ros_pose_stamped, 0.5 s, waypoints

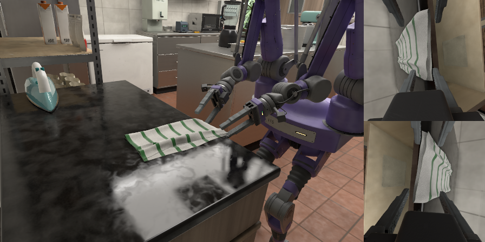R 407 -113 807, 84 26 -48, 50 0 87, 66. L 406 5 808, 84 -26 -48, -50 1 -87, 36. Camera 918 451 1140, -55 -73 -42, -81 58 4
right_pose: {position: {x: 0.4066, y: -0.1128, z: 0.8069}, orientation: {x: 0.562, y: 0.652, z: 0.431, w: 0.271}}
right_gripper: {position: 0.0660}
left_pose: {position: {x: 0.4058, y: 0.0047, z: 0.8077}, orientation: {x: -0.559, y: 0.655, z: -0.429, w: 0.272}}
left_gripper: {position: 0.0361}

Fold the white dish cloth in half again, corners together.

right_pose: {position: {x: 0.4064, y: -0.1129, z: 0.8070}, orientation: {x: 0.562, y: 0.652, z: 0.431, w: 0.271}}
right_gripper: {position: 0.0562}
left_gripper: {position: 0.0280}
